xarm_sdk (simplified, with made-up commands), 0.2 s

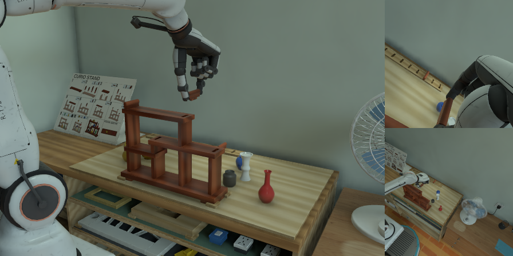R 557 -76 301, 9 0 -100, 100 -1 9, 33, tips 21 29 176, 21 103 178, 9 64 89, -14 60 80, -31 59 72. Base. Camera -297 -606 475, 82 51 -28, 53 -85 0
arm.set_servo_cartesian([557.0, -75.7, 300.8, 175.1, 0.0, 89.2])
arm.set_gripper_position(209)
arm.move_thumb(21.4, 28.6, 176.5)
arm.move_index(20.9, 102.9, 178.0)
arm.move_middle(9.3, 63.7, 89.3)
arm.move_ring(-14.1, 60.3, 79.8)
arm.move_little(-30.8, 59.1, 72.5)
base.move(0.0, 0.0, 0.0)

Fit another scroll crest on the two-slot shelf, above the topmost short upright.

arm.set_servo_cartesian([513.9, -85.9, 304.5, 176.0, 0.0, 89.2])
arm.set_gripper_position(115)
arm.move_thumb(24.3, 63.9, 167.5)
arm.move_index(25.5, 69.1, 169.0)
arm.move_ring(-14.3, 60.6, 79.3)
arm.move_little(-30.2, 59.1, 72.5)
base.move(0.0, 0.2, 0.0)
